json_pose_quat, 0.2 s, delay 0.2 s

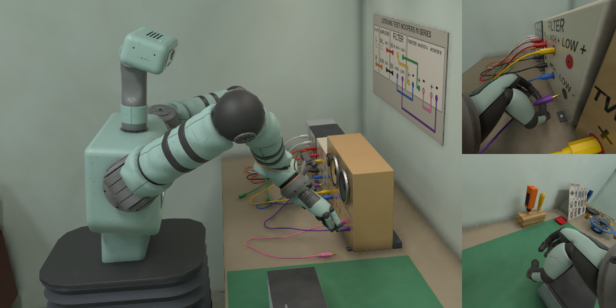R 493 -178 995, 39 25 -89, 45 -89 -6, 12, tips 14 23 90, 14 56 92, 5 37 62. L 548 412 832, 63 14 -76, 18 -98 -3, 3, tips 16 -27 91, 16 -47 91, 5 -38 53. Base. Camera 288 -1239 1562, -1 94 -33, 100 -2 -9
{"right": {"position": [0.493, -0.178, 0.995], "rotation": [0.081, -0.947, -0.217, -0.222], "gripper": 0.012, "thumb": [0.014, 0.023, 0.090], "index": [0.014, 0.056, 0.092], "middle": [0.005, 0.037, 0.062]}, "left": {"position": [0.548, 0.412, 0.832], "rotation": [0.045, -0.936, -0.082, -0.340], "gripper": 0.003, "thumb": [0.016, -0.027, 0.091], "index": [0.016, -0.047, 0.091], "middle": [0.005, -0.038, 0.053]}, "base": [0.000, 0.000, 0.000]}

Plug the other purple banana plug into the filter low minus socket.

{"right": {"rotation": [0.082, -0.947, -0.217, -0.222], "thumb": [0.014, 0.022, 0.090], "index": [0.014, 0.057, 0.092]}, "left": {"position": [0.554, 0.412, 0.832], "rotation": [0.045, -0.936, -0.081, -0.340], "gripper": 0.000, "thumb": [0.016, -0.034, 0.088], "index": [0.017, -0.042, 0.089]}}
